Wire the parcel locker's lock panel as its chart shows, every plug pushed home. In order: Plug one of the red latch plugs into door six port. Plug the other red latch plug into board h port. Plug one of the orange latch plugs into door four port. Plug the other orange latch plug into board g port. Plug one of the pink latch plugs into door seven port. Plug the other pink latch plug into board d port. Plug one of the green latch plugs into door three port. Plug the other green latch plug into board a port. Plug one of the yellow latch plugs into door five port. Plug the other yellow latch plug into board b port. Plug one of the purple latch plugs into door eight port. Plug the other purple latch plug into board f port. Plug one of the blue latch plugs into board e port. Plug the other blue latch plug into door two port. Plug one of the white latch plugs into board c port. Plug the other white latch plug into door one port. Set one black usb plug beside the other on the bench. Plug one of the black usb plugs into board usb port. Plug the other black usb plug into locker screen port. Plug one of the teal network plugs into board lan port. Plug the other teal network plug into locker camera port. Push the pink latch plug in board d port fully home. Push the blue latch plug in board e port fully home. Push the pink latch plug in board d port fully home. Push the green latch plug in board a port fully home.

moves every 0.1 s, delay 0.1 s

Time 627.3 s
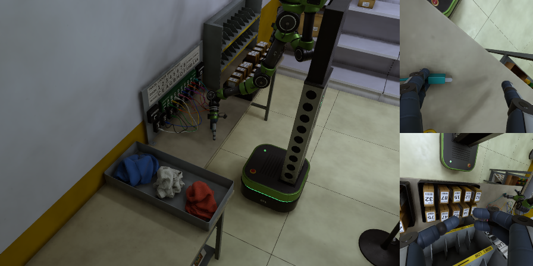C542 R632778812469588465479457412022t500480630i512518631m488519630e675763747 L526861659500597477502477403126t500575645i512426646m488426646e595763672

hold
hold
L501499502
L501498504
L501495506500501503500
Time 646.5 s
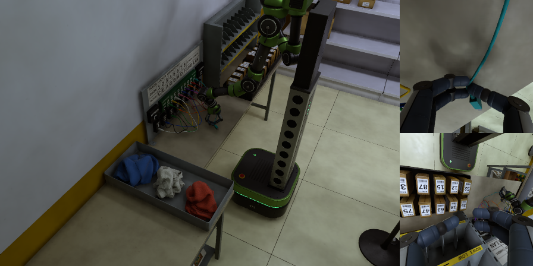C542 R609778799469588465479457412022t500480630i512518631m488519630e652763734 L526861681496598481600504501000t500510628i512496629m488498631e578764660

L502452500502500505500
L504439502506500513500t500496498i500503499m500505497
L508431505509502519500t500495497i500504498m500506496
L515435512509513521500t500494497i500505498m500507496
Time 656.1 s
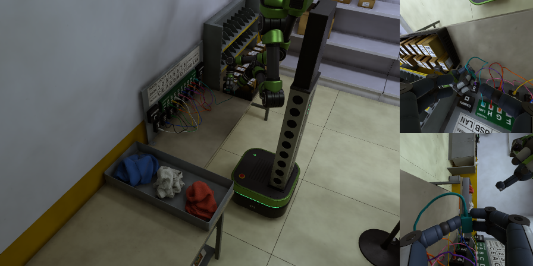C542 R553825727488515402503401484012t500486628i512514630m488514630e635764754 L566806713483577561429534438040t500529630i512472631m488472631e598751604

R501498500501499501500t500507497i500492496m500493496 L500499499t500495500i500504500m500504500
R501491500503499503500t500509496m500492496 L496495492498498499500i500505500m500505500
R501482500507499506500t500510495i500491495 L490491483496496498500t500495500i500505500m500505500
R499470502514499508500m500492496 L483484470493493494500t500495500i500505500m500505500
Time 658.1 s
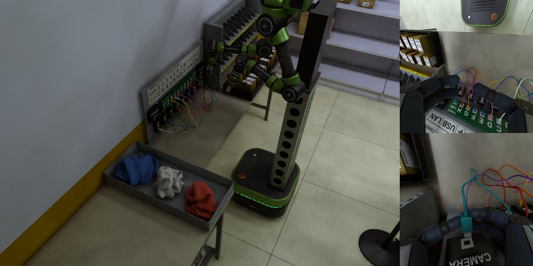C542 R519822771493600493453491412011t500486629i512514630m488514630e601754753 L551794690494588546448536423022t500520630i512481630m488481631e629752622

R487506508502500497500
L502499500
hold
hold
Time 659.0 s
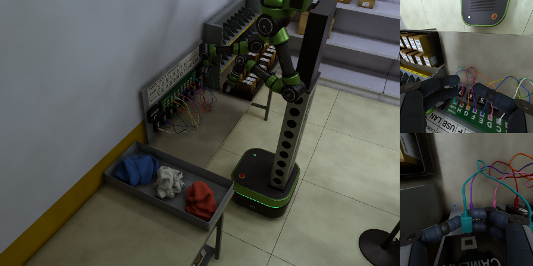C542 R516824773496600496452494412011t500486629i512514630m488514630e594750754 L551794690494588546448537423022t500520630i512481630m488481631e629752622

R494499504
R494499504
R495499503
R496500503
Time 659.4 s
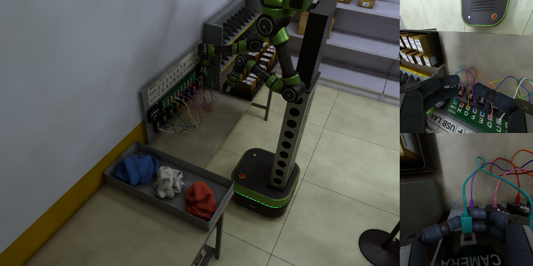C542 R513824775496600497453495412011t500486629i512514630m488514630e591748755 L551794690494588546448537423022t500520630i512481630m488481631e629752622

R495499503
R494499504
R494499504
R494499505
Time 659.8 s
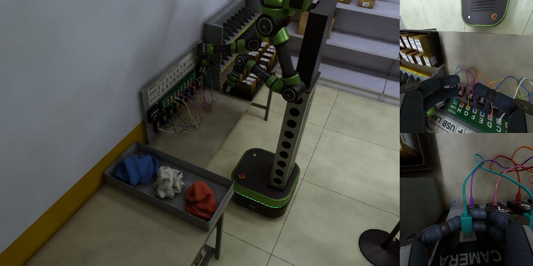C542 R512824776496600497453495412011t500486629i512514630m488514630e589746755 L552794690494588546448537423022t500520630i512481630m488481631e629752622

R493498505
R492499505
R491498506
R490498506
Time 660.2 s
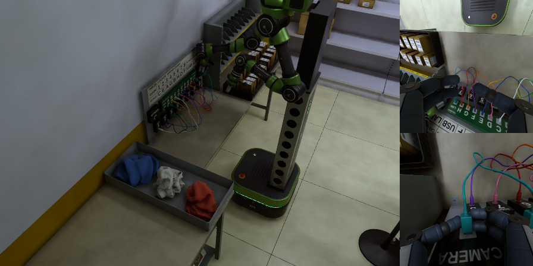C542 R510824776496600497453495412011t500486629i512514630m488514630e587744756 L552794689494588546448537423022t500520630i512481630m488481631e629752622

R490498506
hold
R494499504t500515490i500488494m500489494
R497499502
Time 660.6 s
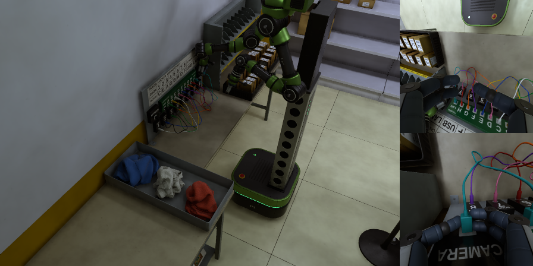C542 R509824777496600497454495411011t500486629i512514630m488514630e586744756 L552794689493588546448537423022t500520630i512481630m488481631e629752622

R501499500
R502499499
R501499500
hold
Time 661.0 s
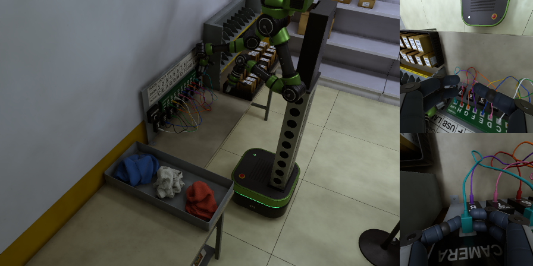C542 R510824777495600497454495412011t500486628i512514630m488514630e587745756 L551794690494588546448537423022t500520630i512481630m488481631e629752622

hold
Rt500513491i500489494 Lt500501500i500499501
Rt500507496i500494497m500494497 Lt500509500i500491501m500491500
Rt500499500i500499500m500499500 Lt500517506i500482506m500483506
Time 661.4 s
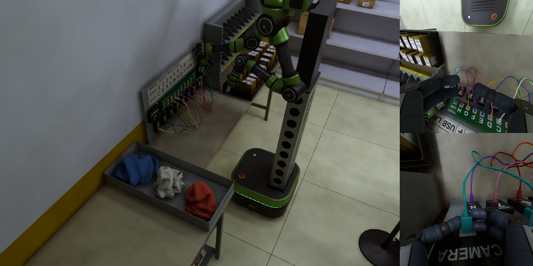C542 R510824777496600497454495412011t500486628i512514630m488514630e587745756 L552794690494588546448537423023t500520630i512481631m488481631e629752622

Rt500498500i500501500m500501500 Lt500524516i500480514m500480514
Rt500497500i500503500m500503500 Lt500520514i500478514m500478514
R500499501t500497500i500504500m500504500
Rt500495500i500506500m500506500 Lt500506503
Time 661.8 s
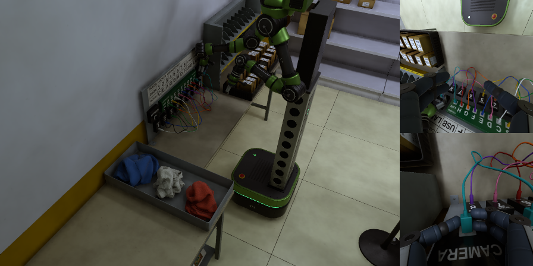C542 R510824777496600497453495412016t500483628i512516630m488516630e587745756 L552794690494588546448537423071t500545644i512457645m488457645e629752622

Rt500495500m500507500 Lt500503501
Rt500496500m500507500
Rt500498501
Rm500504501
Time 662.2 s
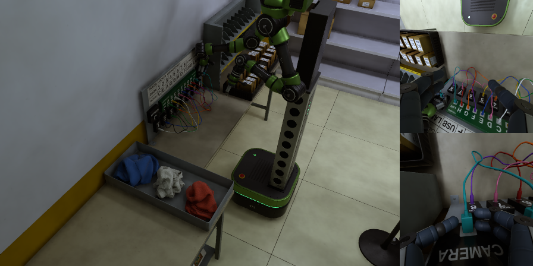C542 R510824777496600497453495412026t500478628i512521630m488522630e587745756 L552794690494588546448537423080t500549645i512452646m488452646e629752622

R503493498
R507485496
R518478491m500501501
R531474485t500498500i500502500
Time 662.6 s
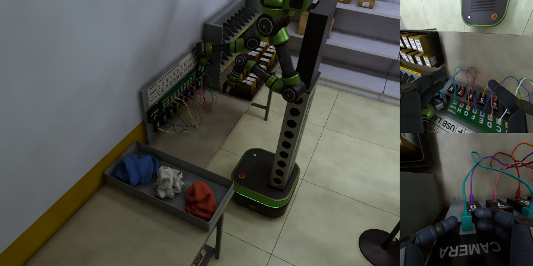C542 R510821776495600497453495412028t500477629i512521630m488525631e590747755 L551794690494588546448537423080t500549645i512452646m488452646e629752622

R545473480499499501500t500490500i500510500m500507500
R557471477498497504500t500482511i500518511m500515510
R566470481495495507500t500478516i500519515m500517514
R572470491491492509500t500483513i500514512m500513512
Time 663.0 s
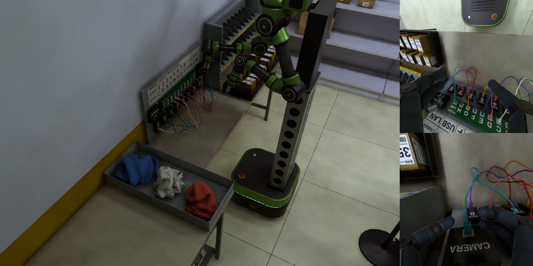C542 R527811769491599495456492411059t500461639i512537640m488538640e610758752 L552794690494588546448537423080t500549645i512452646m488452646e629752622

R574470505488490508500t500490507i500508506m500507506
R574471516486490506500i500506503m500506503
R573472524485489505500t500498501
R572472528485489504500
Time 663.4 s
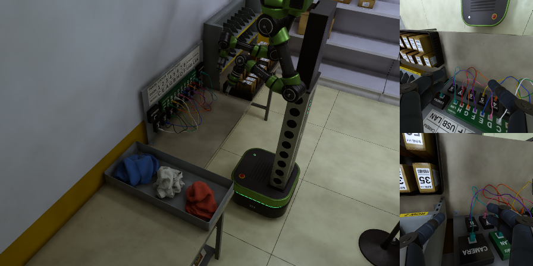C542 R547803771485597482465477409078t500451645i512546646m488546646e635764752 L552794690494588546448537423080t500549645i512452646m488452646e629752622

R571473531487489504500
R570473531488490504500
R569473531490491505500
R569473531492493506500
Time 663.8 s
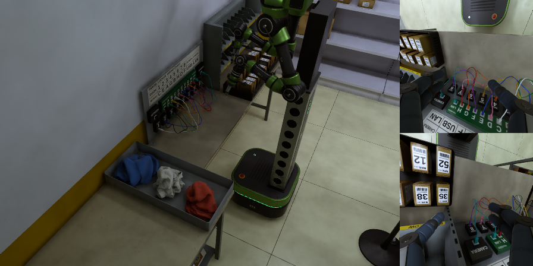C542 R570794781483592465478462410080t500451646i512548647m488548647e650765748 L552794690494588546448537423080t500549645i512452646m488452646e629752622

R569474531495496507500
R568474531498499507500
R564476528501503506500
R557478525502506505500
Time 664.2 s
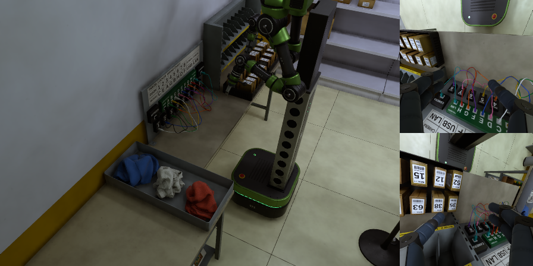C542 R592785791477588458485455412080t500451646i512548647m488548647e654764739 L552794690494588546448537423080t500549645i512452646m488452646e629752622

R547482520503507504500
R536486515503507503500
R524491510
R513495505501503500500
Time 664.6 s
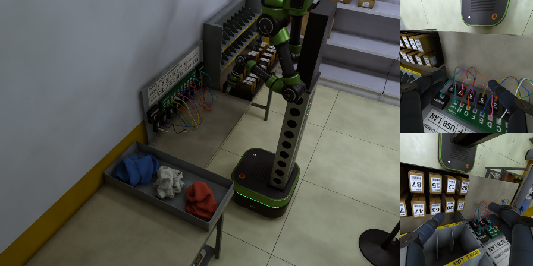C542 R608779798469588464481456412080t500451646i512548647m488548647e652763734 L552794690494588546448537423080t500549645i512452646m488452646e629752622

hold
R502500501
hold
hold
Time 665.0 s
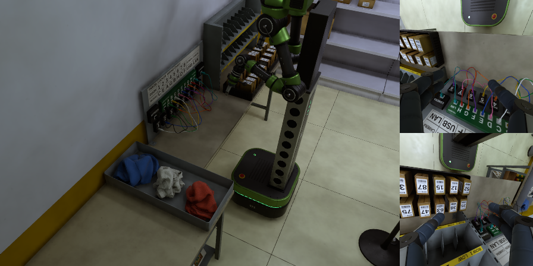C542 R609778799469588464479457412080t500451646i512548647m488548647e652763734 L552794690494588546448537423080t500549645i512452646m488452646e629752622

hold
L499500500t500499500i500501500m500501500
L491502501500499501500t500491493i500510492m500510492
L480505503499497502500t500488489i500513489m500513489
L466509506498495503500t500486485i500514485m500514485
L454513508497495504500t500488489i500511490m500511490
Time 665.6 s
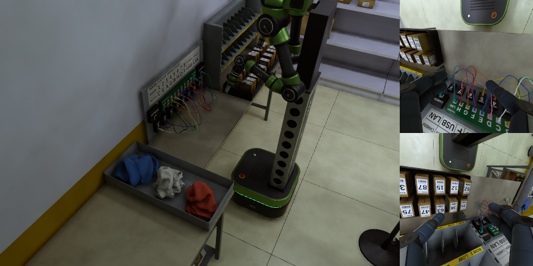C542 R609778799469588464479457412080t500451646i512548647m488548647e652763734 L546795691491589545449535421054t500537636i512465636m488465636e626754626

L442516510495495504500t500489494i500510495m500511495
L433518511492496505500t500490498i500510499m500510499
L427519513490497504500t500494500i500505500m500505500
L424519513488499504500t500495500i500505500m500505500
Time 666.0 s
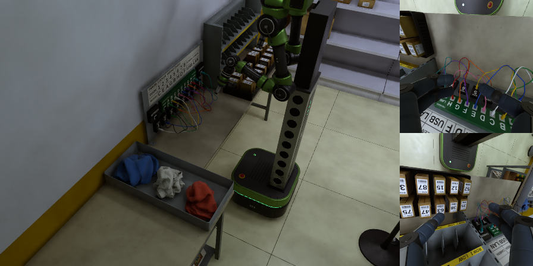C542 R609778799469588464479457412080t500451646i512548647m488548647e652763734 L529800694486591540451528417033t500526630i512476631m488476631e613762640

L423519513487499502500t500499499i500501499m500501499
L423519514486500501500t500495497i500504498m500504498
L424519514485500498500t500497500i500503500m500503500
L426518515485500496500t500496498i500503499m500503499
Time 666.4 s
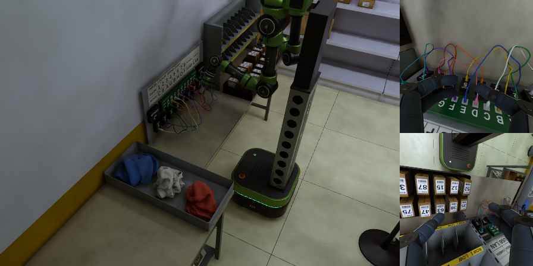C542 R609778799469588464479457412080t500451646i512548647m488548647e652763734 L500808698485596524451514414024t500521628i512480630m488480630e590765655

L432516515487500494500t500492497i500506498m500506498
L441514515489500494500t500499500i500501500m500501500
L455511514t500497499i500503499m500503499
L467508513t500504503i500498502m500498502
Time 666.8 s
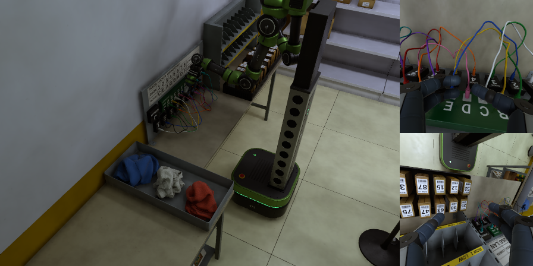C542 R609779799469588464479457412080t500451646i512548647m488548647e652763734 L481813703491599512452506413017t500517627i512483629m488483629e567761668

L481504508499500500500
hold
L498500501
hold
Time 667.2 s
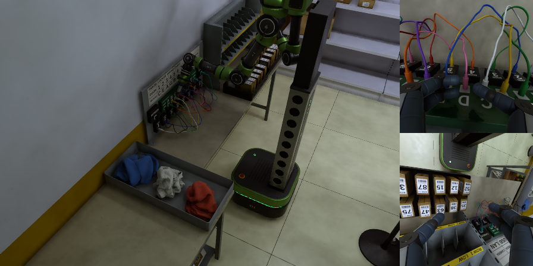C542 R609778799469588464479457412080t500451646i512548647m488548647e652763734 L475815705492599510452505412021t500520629i512481631m488482631e562758671

hold
hold
hold
L501501500
L499509501
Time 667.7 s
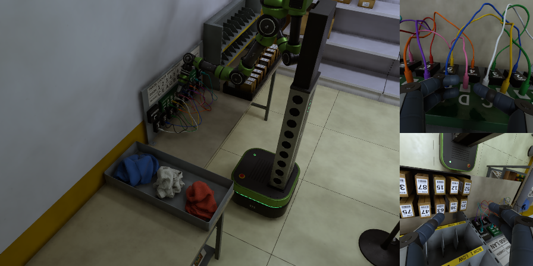C542 R609779799469588464479457412080t500451646i512548647m488548647e652763734 L474815706491599510452505412021t500520629i512481631m488482631e562758671

L497518503
L495522504
L496521504
L497513503
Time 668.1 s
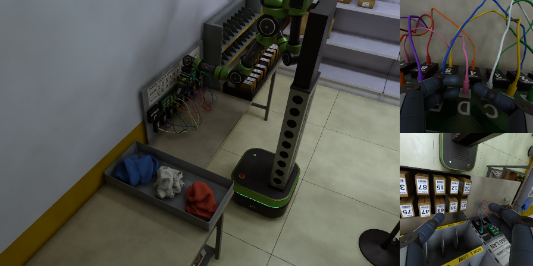C542 R609778799469588464479457412080t500451646i512548647m488548647e652763734 L473821707492599510452505412021t500520629i512481631m488482631e560757673

L499506501
hold
Lm500499500
hold
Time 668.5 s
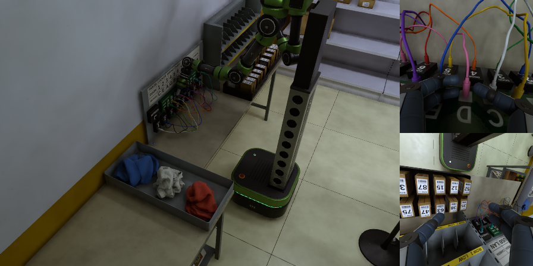C542 R609778799469588464479457412080t500451646i512548647m488548647e652763734 L473823707491599511452505413021t500520629i512481631m488482630e560757673

Lt500496500i500504500m500504500
Lt500495500i500505500
Lt500495500i500505500
Lt500495500i500505500m500504500
Lt500495500i500505500m500504500
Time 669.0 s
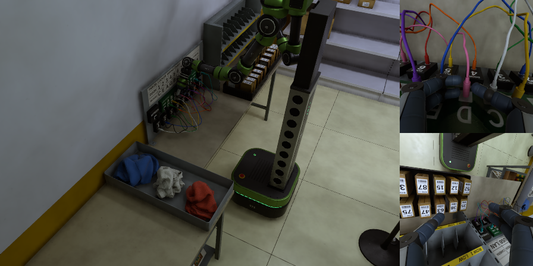C542 R609779799469588464479457412080t500451646i512548647m488548647e652763734 L472823708491599511452505413013t500515629i512486631m488485630e560757673

Lt500495500i500505500m500504501
Lt500501500i500505500m500504501
Lt500499499i500501499m500499500
Lt500495496i500504497m500502498
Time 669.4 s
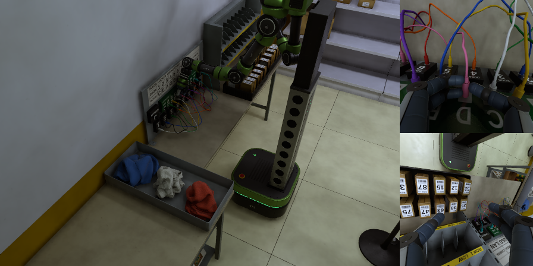C542 R609778799469588464479457412080t500451646i512548647m488548647e652763734 L472823707491599511452505412007t500513630i512490632m488489631e560757673

Lt500489493i500506495m500505496
Lt500487492i500509495m500508496
L500500500
L499500501
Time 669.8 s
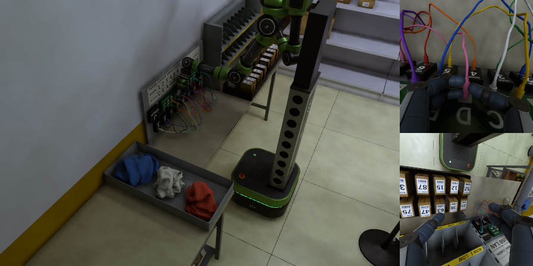C542 R609778799469588464479457412080t500451646i512548647m488548647e652763734 L472823707492599511452505412004t500510628i512490630m488489629e560757673

L498500501i500509495
L496500502
L495500503
L493500504
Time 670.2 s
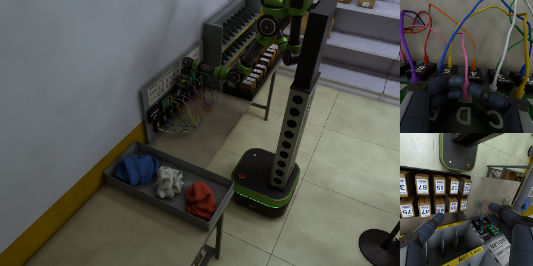C542 R609778799469588464479457412080t500451646i512548647m488548647e652763734 L472823707492599510452505413004t500510628i512490631m488489630e559757673

L492500504
L492499504
hold
L495499503
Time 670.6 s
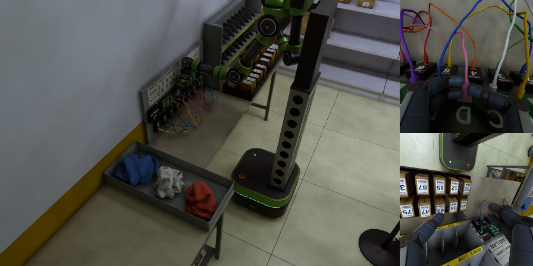C542 R610778799469588464479457412080t500451646i512548647m488548647e652763734 L472823708492599510452505413003t500509627i512490631m488489630e558756674

L499499501
L502499499
hold
L501500500
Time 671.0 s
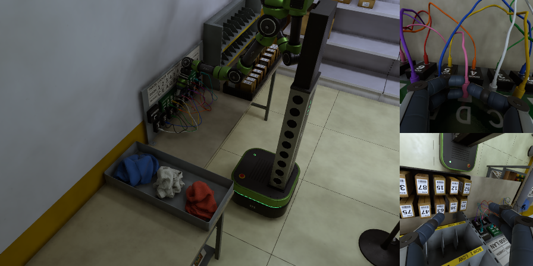C542 R609778799469588464479457412080t500451646i512548647m488548647e652763734 L472823707491599511452505413003t500509627i512490631m488489630e559757673

L500500501
hold
hold
hold
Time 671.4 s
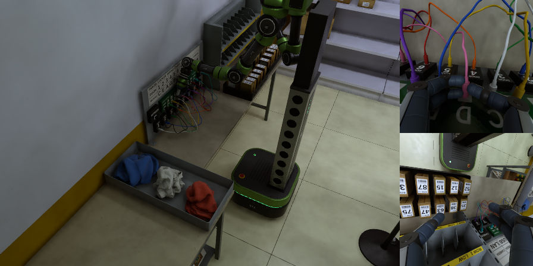C542 R609778799469588464479457412080t500451646i512548647m488548647e652763734 L472823707492599510452505412003t500509627i512490631m488489630e559757673

hold
Lt500492495i500508495m500507496
Lt500499499i500501498m500501499
Lt500508501i500494499m500495500
Lt500510502i500492500m500492501
Lt500511502i500491501m500492501
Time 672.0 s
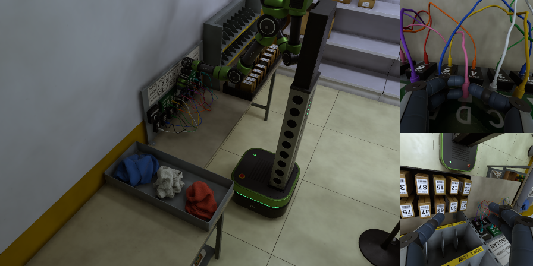C542 R609778799469588464479457412080t500451646i512548647m488548647e652763734 L472823707492599510452505412014t500517629i512485630m488486629e559757673

Lt500506502i500492502m500492502
Lt500502501i500493501m500492502
Li500494501
L504496499
